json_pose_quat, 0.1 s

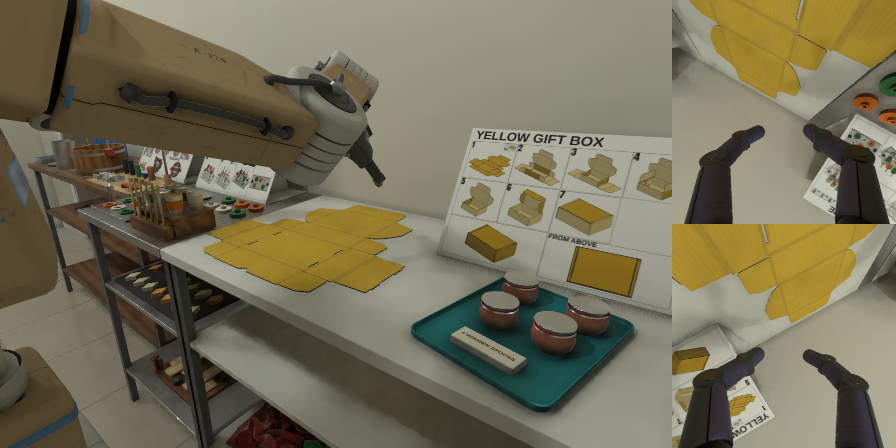R 683 -113 995, 73 21 -65, 19 85 49, 44, tips 0 -31 146, 0 30 147. L 681 243 993, 73 -21 -65, -19 85 -49, 44, tips 0 31 146, 0 -30 147. Base. Camera 4 -608 1178, 71 62 -33, 65 -76 -3
{"right": {"position": [0.683, -0.113, 0.995], "rotation": [0.372, 0.189, 0.887, 0.196], "gripper": 0.044, "thumb": [0.000, -0.031, 0.146], "index": [0.000, 0.030, 0.147]}, "left": {"position": [0.681, 0.243, 0.993], "rotation": [0.371, -0.189, 0.887, -0.198], "gripper": 0.044, "thumb": [0.000, 0.031, 0.146], "index": [0.000, -0.030, 0.147]}, "base": [0.000, 0.000, 0.000]}

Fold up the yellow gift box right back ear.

{"right": {"position": [0.683, -0.113, 0.972], "gripper": 0.045, "index": [0.000, 0.031, 0.147]}, "left": {"position": [0.680, 0.243, 0.972], "gripper": 0.045}, "base": [0.000, 0.000, -0.001]}
